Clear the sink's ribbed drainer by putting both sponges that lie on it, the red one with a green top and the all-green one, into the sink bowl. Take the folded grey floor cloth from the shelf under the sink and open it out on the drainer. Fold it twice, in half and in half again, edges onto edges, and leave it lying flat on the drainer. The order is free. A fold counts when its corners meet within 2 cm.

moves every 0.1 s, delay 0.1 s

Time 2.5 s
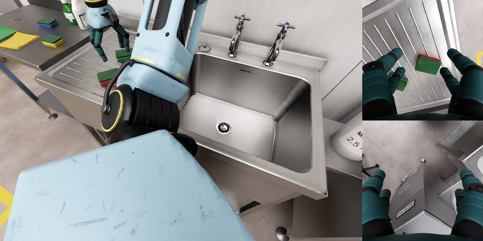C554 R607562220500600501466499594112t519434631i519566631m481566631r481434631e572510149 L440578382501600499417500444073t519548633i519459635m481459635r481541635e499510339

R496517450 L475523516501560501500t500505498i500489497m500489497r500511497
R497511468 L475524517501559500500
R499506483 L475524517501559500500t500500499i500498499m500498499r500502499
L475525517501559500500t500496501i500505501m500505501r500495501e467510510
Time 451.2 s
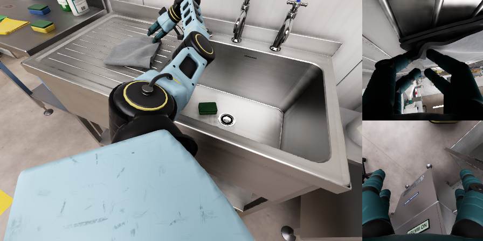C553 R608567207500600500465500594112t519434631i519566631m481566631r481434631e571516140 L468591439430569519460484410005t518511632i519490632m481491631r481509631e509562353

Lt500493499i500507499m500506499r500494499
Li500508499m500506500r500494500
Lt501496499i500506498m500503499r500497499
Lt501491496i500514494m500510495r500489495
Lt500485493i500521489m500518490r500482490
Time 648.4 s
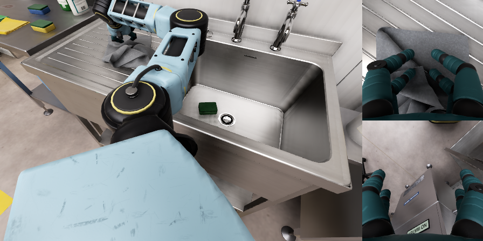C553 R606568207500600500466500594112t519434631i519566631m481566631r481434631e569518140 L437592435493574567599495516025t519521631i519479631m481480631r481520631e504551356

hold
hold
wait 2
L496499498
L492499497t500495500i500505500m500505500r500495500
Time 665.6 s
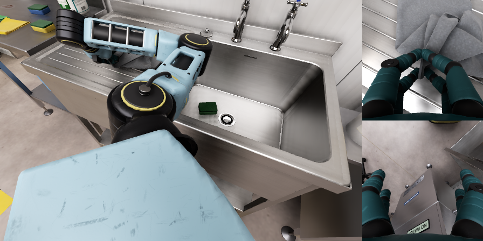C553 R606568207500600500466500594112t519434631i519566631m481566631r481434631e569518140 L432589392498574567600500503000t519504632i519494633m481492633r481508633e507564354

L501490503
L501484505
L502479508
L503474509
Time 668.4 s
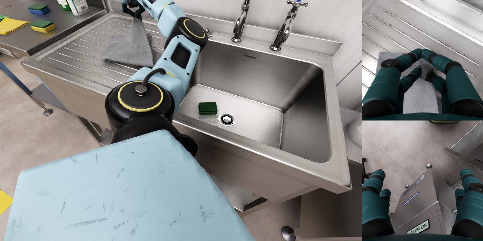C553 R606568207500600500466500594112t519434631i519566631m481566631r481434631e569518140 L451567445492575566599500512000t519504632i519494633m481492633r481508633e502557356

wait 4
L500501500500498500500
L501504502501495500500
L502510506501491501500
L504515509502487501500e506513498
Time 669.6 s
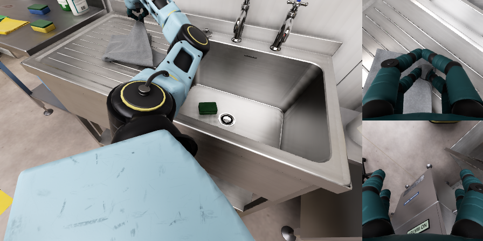C553 R606568207500600500466500594112t519434631i519566631m481566631r481434631e569518140 L453574450478573565595500531000t519504632i519494633m481492633r481508633e504562355

L504520509502485501500
L504518507502488500500
L503517505501490500500
L502517504501491500500
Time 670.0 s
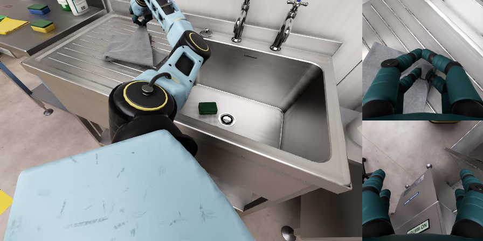C553 R608566207500600500465500594112t519434631i519566631m481566631r481434631e571516140 L455578452468572562589500546000t519504632i519494633m481492633r481508633e506563354

L501517503500492500500
L501517503500492500500
L501516503500492500500
L501515503500492500500
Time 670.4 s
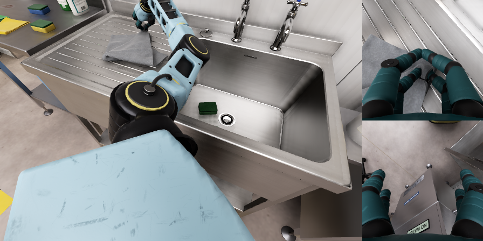C553 R605567204500600500466500594112t519434631i519566631m481566631r481434631e568517137 L455585452463572559584500554000t519504632i519494633m481492633r481508633e504565351

L501512502500493500500
L501509501
hold
hold
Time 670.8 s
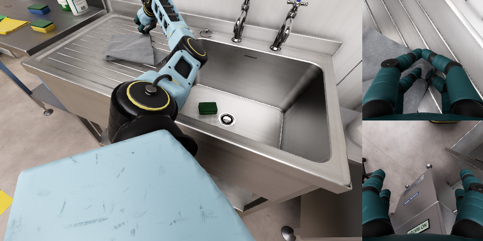C554 R606568204500600500466500594112t519434631i519566631m481566631r481434631e569518137 L455590452458572556580500560000t519504632i519494633m481492633r481508633e503567351

L500500499
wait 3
L499499499
hold
Lt500491494i500517490m500518490r500482490
Lt500506498i500499496m500501496r500499496
Lt500519499i500484498m500486498r500514498
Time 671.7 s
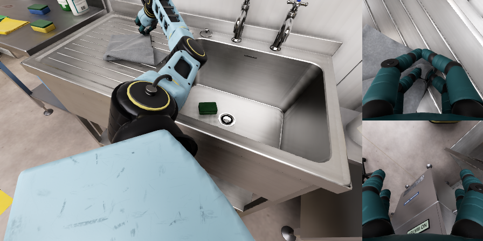C553 R605567204500600500466500594112t519434631i519566631m481566631r481434631e568517137 L456589453458572556580500559000t519505631i519494632m481492633r481508633e503566352

Lt500520501i500480500m500483499r500517499
Lt500514501i500483501m500482500r500519500
Lt500506500m500491500r500509500
Lm500497500r500503500
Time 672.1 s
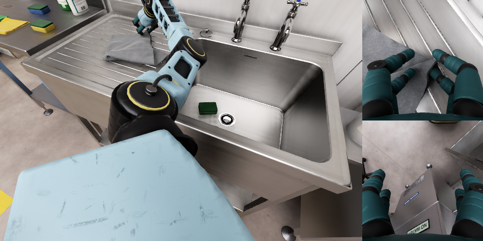C554 R606568204500600500466500594112t519434631i519566631m481566631r481434631e569518137 L455590452458572556580500560032t519524631i519476631m481475631r481525631e503567351

hold
L500498499r500499500
L501496499
L502494499500499500500
L503492498
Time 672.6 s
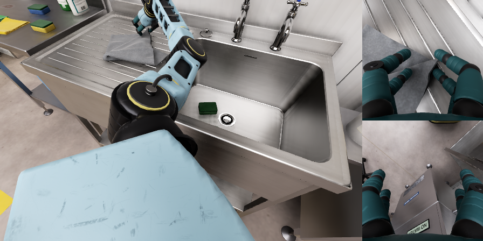C554 R606568204500600500466500594112t519434631i519566631m481566631r481434631e569518137 L455590452458572556580500560035t519526631i519474631m481474631r481526631e503566351

L503492498
L502492498
L501494499501500499500
hold
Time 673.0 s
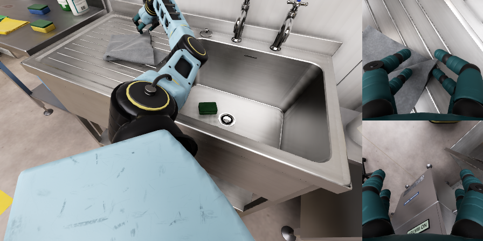C554 R606568204500600500466500594112t519434631i519566631m481566631r481434631e569518137 L456587452458572555580501560035t519526631i519474631m481474631r481526631e503565351

hold
L500499499500500500500
hold
hold
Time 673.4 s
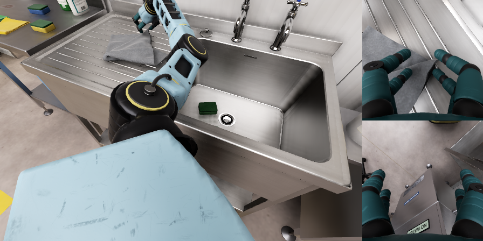C554 R606568204500600500466500594112t519434631i519566631m481566631r481434631e569518137 L456587452458572555580500560035t519526631i519474631m481474631r481526631e503565351

L500496498500501500500t500501500i500499500m500499500r500501500
L500492498500502500500t500504500i500496500m500496500r500504500
L502485497500504500500
L503479496500506500500t500505500i500495500m500495500r500505500
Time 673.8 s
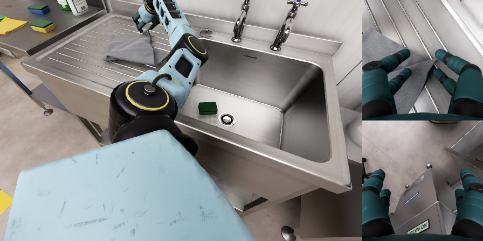C554 R606568204500600500466500594112t519434631i519566631m481566631r481434631e569518137 L457585452459572556581500559040t519529631i519472631m481472631r481528631e504565351

L504475493500508500500t500505500i500494500m500494500r500506500
L505473489500510500500t500505500i500494500r500506500
L504475482499511499500t500508500i500492500m500492500r500509500
L502477475498512499500t500505500i500495500m500495500r500505500
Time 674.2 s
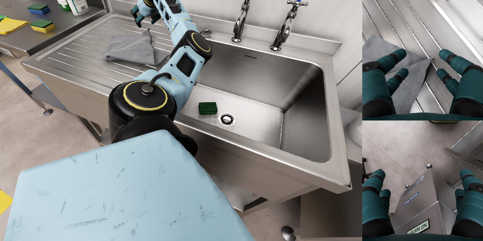C554 R606568204500600500466500594112t519434631i519566631m481566631r481434631e569517137 L458578449465572559586500551053t519535631i519465631m481466631r481535631e507562350

L501480470497513499500t500510500i500490500m500489500r500510500
L500482466497513499500t500505500i500494500m500494500r500505500e516500493
L500484464496513499500t500511500i500488500m500488500r500512500e514501493
L500485464496513499500t500505500i500494500m500494500r500506500
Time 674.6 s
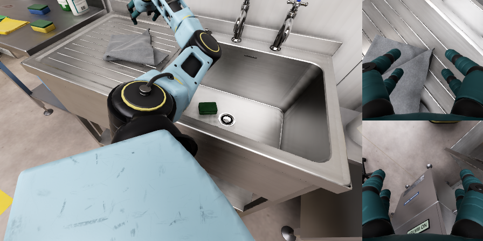C553 R605567204500600500466500594112t519434631i519566631m481566631r481434631e568517137 L460571441474574562593500538072t519544631i519456632m481456631r481544631e513561349

L500485464496513499500t500512500i500488500m500488500r500513500
L500485464496513498500t500506500i500494500m500494500r500506500
L500485464496512498500t500513500i500486500m500486500r500514500
L500486466496512498500
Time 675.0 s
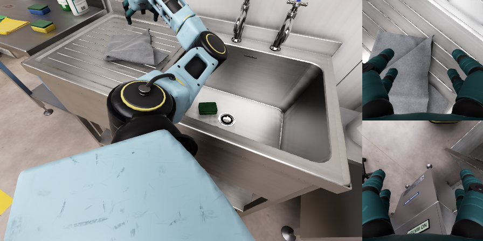C553 R605567204500600500466500594112t519434631i519566631m481566631r481434631e568517137 L460567430484577562597500525094t519556631i519445632m481445632r481555632e516560347

L500489473497509499500i500492499
L499492480497507499500
L499495488t500501500
hold
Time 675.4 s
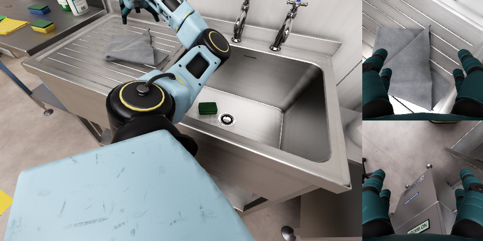C553 R605567204500600500466500594112t519434631i519566631m481566631r481434631e568517138 L460564423490579561599500516109t519563631i519437631m481437631r481563631e517559347

hold
L499499498500500500500
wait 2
L500501498t500499500i500501500
L501502498t500496501i500507502m500505502r500494502
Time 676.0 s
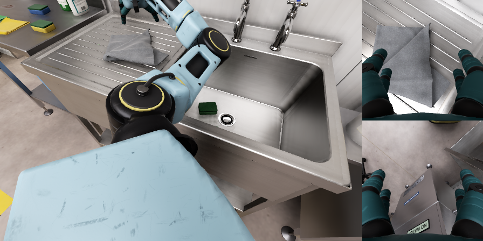C553 R605567204500600500466500594112t519434631i519566631m481566631r481434631e568517138 L460564422490579561599500515109t519563631i519437631m481437631r481563631e517559347

L502505497501500500500t500496500i500505500m500504500r500496500
L503508496501499500500t500490500i500510500m500509500r500491500
L504510495t500491499i500503499m500509499r500491499
L505511495502499500500t500490499i500508499m500509499r500491499
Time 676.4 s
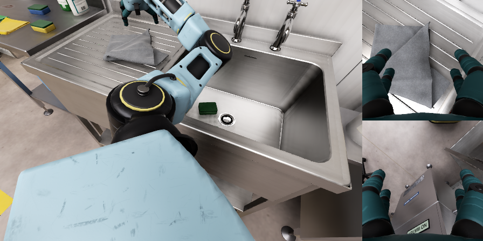C553 R605567204500600500466500594112t519434631i519566631m481566631r481434631e568517137 L461566421490578561599500516091t519553631i519446631m481445632r481554632e518560346

L505512495502499500500t500496500i500504500m500509499r500491499
L505512495502499500500t500491500i500510500m500510499r500492499
L505512494t500495500i500511500m500510500r500496500
L505512494501498501500t500491500i500512500m500509500r500490500
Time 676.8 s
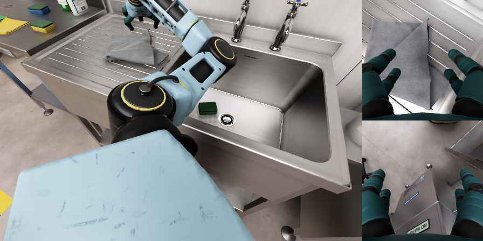C553 R605567204500600500466500594112t519434631i519566631m481566631r481434631e568517138 L463570420489577563599500517073t519544631i519455631m481457631r481545631e521563343

L505512494501498501500t500490500i500511500m500505500r500489500
L505512495502498501500t500490500i500509500m500510500r500488500
L505512495t500496500i500503500m500503500r500496500
L505513495502499500500t500496499i500508499m500509499r500493499
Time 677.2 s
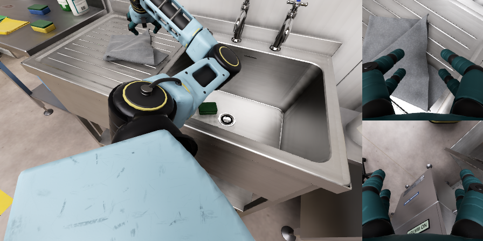C553 R605567204500600500466500594112t519434631i519566631m481566631r481434631e568517138 L465574419487576564598500519052t519534631i519465631m481465631r481534631e524566340

L505513495t500495500i500505500m500505500r500495500
L505512495501499500500t500488500i500512500m500512500r500488500
L504513496501499500500t500496499i500506499m500506499r500494499
L503513497t500497500i500504500m500504500r500497500
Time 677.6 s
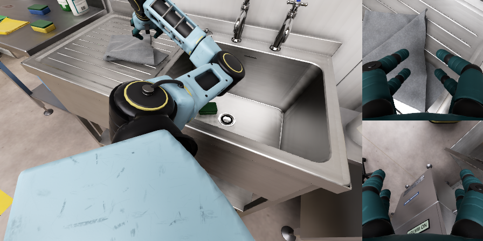C553 R605567204500600500466500594112t519434631i519566631m481566631r481434631e568517138 L466578418487575565598500520035t519525631i519474631m481474631r481526631e527569338

L502514498t500498500i500503500m500503500r500498500
L501514498t500492499i500510498m500510498r500490498
L500514498t500499500i500502500m500502500r500498500
L500513498t500495499i500509498m500509498r500491498
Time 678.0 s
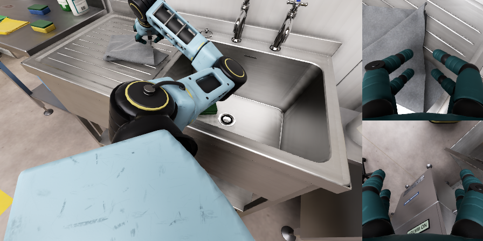C553 R605567204500600500466500594112t519434631i519566631m481566631r481434631e568517138 L467583417487574566598500520024t519521630i519480630m481480630r481520630e528571336

L500511498t500502501i500498501m500498501r500502501
L500507499t500496499i500505499m500505499r500495499
Lt500501501i500496502m500496502r500504502
Li500496501m500496501r500503501
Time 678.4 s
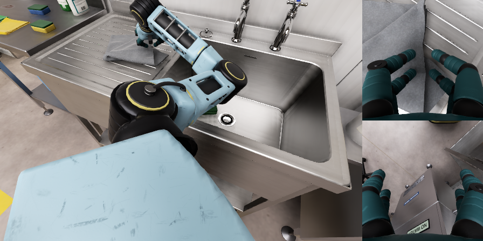C553 R605567204500600500466500594112t519434631i519566631m481566631r481434631e568517138 L467586417486574566598500520021t519520630i519482630m481482630r481518630e528573335

Lt500502501m500496501
L499500499
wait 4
L500501499500500501500
L500503500499500503500
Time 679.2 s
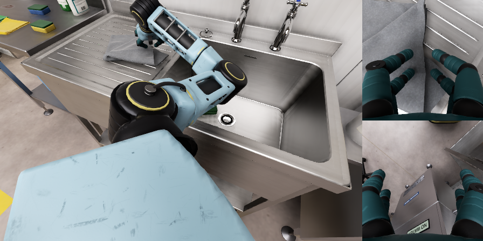C553 R605567204500600500466500594112t519434631i519566631m481566631r481434631e568517138 L467586417487574565598500520027t519522631i519478631m481478631r481522631e528573335

L500505500499500504500
L500506500498500505500
L500506500498499505500
L501506500498499506500
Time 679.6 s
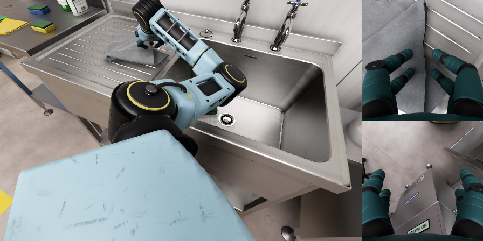C553 R605567204500600500466500594112t519434631i519566631m481566631r481434631e568517138 L467588417483575564598505520027t519522631i519478631m481478631r481522631e528575334

L501506499498500505500
L501506499499500505500
L500504499499500504500
hold
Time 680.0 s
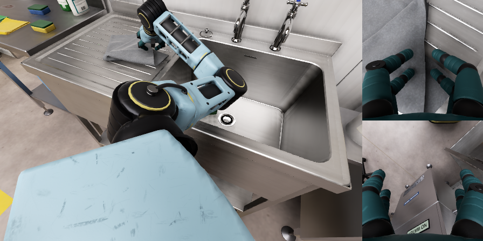C553 R605567204500600500466500594112t519434631i519566631m481566631r481434631e568517138 L468590417479575563597511520027t519522631i519478631m481478631r481522631e529577332

hold
hold
L499500500
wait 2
L499501499m500499500
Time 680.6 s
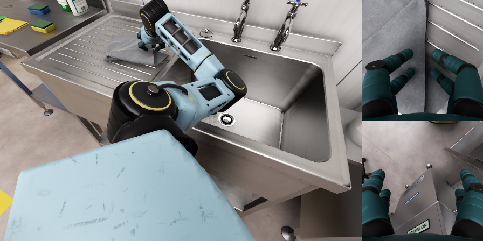C553 R605567204500600500466500594112t519434631i519566631m481566631r481434631e568517138 L468590418477575562597512520027t519522631i519478631m481478631r481522631e529577332

L499502499500500499500
L499503500
hold
hold
hold
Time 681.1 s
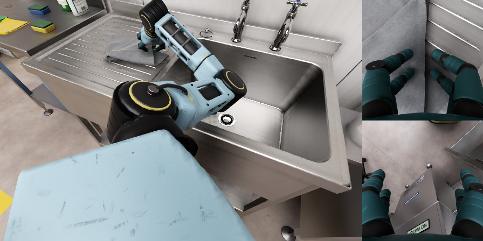C553 R605567204500600500466500594112t519434631i519566631m481566631r481434631e568517138 L468591418478575562597512520027t519522631i519478631m481478631r481522631e528578332

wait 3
L499501500
hold
hold
Lm500501501
hold
hold
L496500499
L494500499t500495500i500505500m500507500r500496500
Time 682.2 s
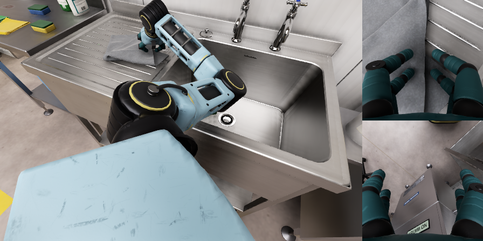C553 R605567204500600500466500594112t519434631i519566631m481566631r481434631e568517138 L468591418478575562597512520027t519522631i519478631m481478632r481522631e528578332

L493500499
L495500499t500495500i500505500m500506499r500496500
Lt500495500i500505500m500506499r500496500
Lt500495500i500505500m500506500r500496500
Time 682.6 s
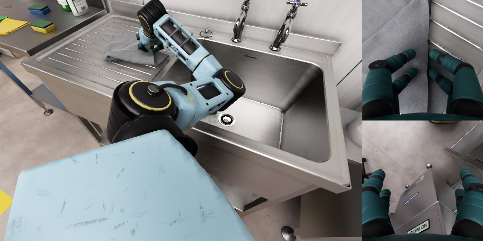C553 R605567204500600500466500594112t519434631i519566631m481566631r481434631e568517138 L466591418478575562597512520017t519516631i519483631m481484631r481518631e528578333

Lt500495500i500505500m500505500r500496500
Lt500495500i500505500m500505500r500496500
Lt500495500i500505500m500506499r500496500
Lt500495500i500505500m500506499r500495500
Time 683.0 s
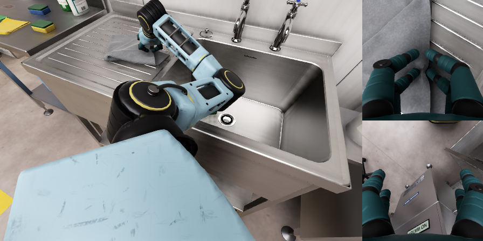C553 R605567204500600500466500594112t519434631i519566631m481566631r481434631e568517138 L466591418478575562597512520005t519510631i519489631m481488632r481514631e528578333

Lt500495500i500505500m500507499r500495500
Lt500495500i500505500m500502499r500494499
L500499500t500494500i500505500r500493499
L500497500i500506500r500492499
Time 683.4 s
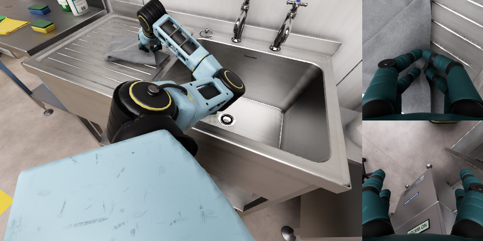C553 R605567204500600500466500594112t519434631i519566631m481566631r481434631e568517138 L466591418478575562597512520000t519505632i519492632m481488632r481513632e528578333

L499493500t500495499i500508499r500492499
L498488501m500502499r500491498
L498485501r500492498
L498483501r500492498
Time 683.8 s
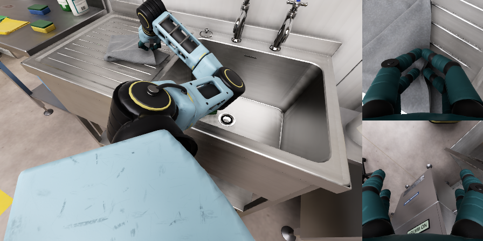C553 R605567204500600500466500594112t519434631i519566631m481566631r481434631e568517138 L466588418478575562597512520000t519505633i519493634m481487632r481508632e527576334

L496481502500500499500t500492497i500511495m500507498r500492497
L494479503501500497500t500488494i500518491m500514494r500486493
L492478504501501495500t500483491i500525486m500521490r500480488
L490477506502501494500i500526485m500522489r500478487
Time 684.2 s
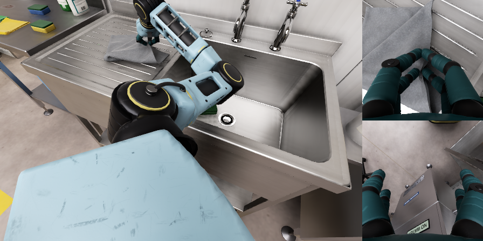C553 R605567204500600500466500594112t519434631i519566631m481566631r481434631e568517138 L465582419480575563597509520000t519504633i519493633m481488631r481506632e526573337

L489477506502500493500t500483491m500521490
L489478506502500493500r500479488
L491482505502500494500
L493487503
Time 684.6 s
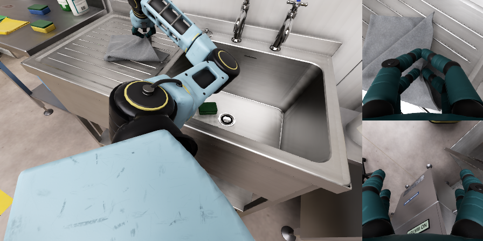C553 R605567204500600500466500594112t519434631i519566631m481566631r481434631e568517137 L462576421485576564598502520000t519504632i519493633m481489631r481506632e522567342

hold
hold
L499498499500500499500
hold
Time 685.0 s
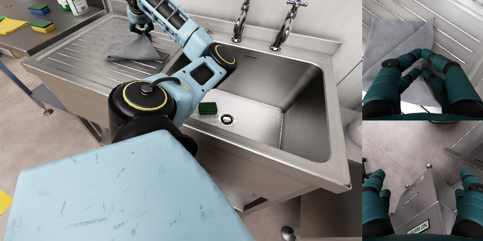C553 R605567204500600500466500594112t519434631i519566631m481566631r481434631e568517138 L461574422487575564598500520000t519504632i519493633m481489631r481506632e522566343

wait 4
L500498499
hold
hold
hold
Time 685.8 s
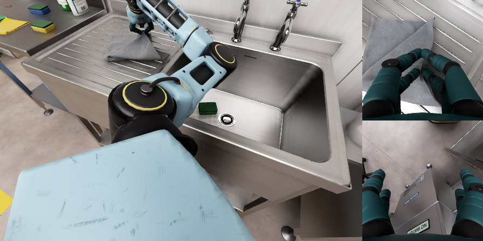C553 R605567204500600500466500594112t519434631i519566631m481566631r481434631e568517138 L461574422487576564598500520000t519504632i519493633m481489631r481506632e521565343

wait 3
L496497500
L493493503501500500500
L486486507
L481481512502500500500
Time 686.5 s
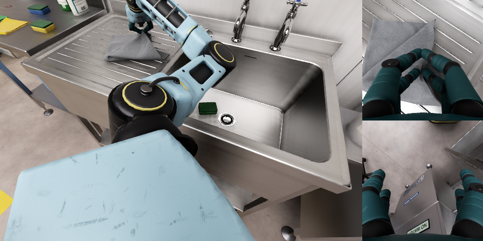C553 R605567204500600500466500594112t519434631i519566631m481566631r481434631e568517138 L460572423487575564598500520000t519504632i519493633m481489631r481506632e520564344

L475477515
L471477518502500501500
L467478520503500501500
L465481521504500501500
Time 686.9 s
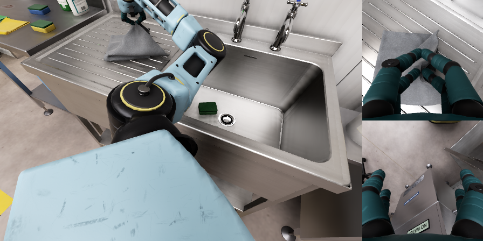C553 R605567204500600500466500594112t519434631i519566631m481566631r481434631e568517137 L452566428487575565598500520000t519504632i519493633m481489631r481506632e512559350

L462486522505500501500
L461491523505500501500
L461497523506499500500
L462502522506499499500
